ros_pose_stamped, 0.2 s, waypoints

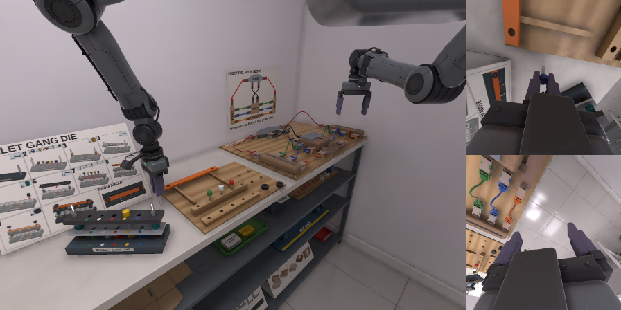R 590 -188 258, 0 0 -100, 0 -100 0, 94. L 232 552 73, 0 0 -100, -69 -72 0, 17. Base. Camera -407 239 490, 91 8 -40, 8 -100 -2
right_pose: {position: {x: 0.5898, y: -0.1884, z: 0.2584}, orientation: {x: 1.000, y: 0.000, z: 0.000, w: 0.000}}
right_gripper: {position: 0.0940}
left_pose: {position: {x: 0.2320, y: 0.5520, z: 0.0735}, orientation: {x: -0.928, y: 0.374, z: 0.001, w: 0.002}}
left_gripper: {position: 0.0165}
base: {forward: 0.0000, left: 0.0000, turn_left: 0.000}

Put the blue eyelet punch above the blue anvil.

right_pose: {position: {x: 0.5899, y: -0.1879, z: 0.2585}, orientation: {x: 1.000, y: 0.000, z: 0.000, w: 0.000}}
left_pose: {position: {x: 0.2313, y: 0.5531, z: 0.1089}, orientation: {x: -0.928, y: 0.373, z: 0.001, w: 0.001}}
left_gripper: {position: 0.0001}
base: {forward: 0.0000, left: 0.0002, turn_left: 0.000}
